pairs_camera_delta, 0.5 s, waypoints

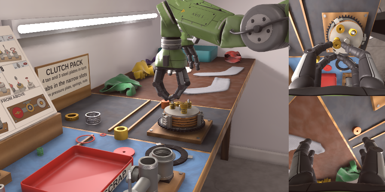R 148 -109 1193, 1 96 29, -81 18 -56, 126, tips 18 -74 147, 18 74 146, -18 74 146, -18 -74 147. L 82 0 929, 2 95 30, 90 12 -42, 18, tips 18 17 146, 18 -18 146, -18 -7 143, -18 6 142. Base. Camera 391, -1 -96 -29

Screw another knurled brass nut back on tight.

R: position x=+0 y=+0 z=+0 rotation rx=-0.1 ry=-0.1 rz=+0.2 thumb thumb_x=+0 thumb_y=+0 thumb_z=+0 index index_x=+0 index_y=+0 index_z=+0 middle middle_x=+0 middle_y=-1 middle_z=+1 ring ring_x=+0 ring_y=+0 ring_z=+0 | L: position x=+1 y=+7 z=+1 rotation rx=+0.1 ry=+0.8 rz=+0.5 grip=-15 thumb thumb_x=+0 thumb_y=-9 thumb_z=-4 index index_x=+0 index_y=+14 index_z=-5 middle middle_x=+0 middle_y=+3 middle_z=-1 ring ring_x=+0 ring_y=-3 ring_z=-1 | base forward=+0 left=+0 turn_left=+0.0
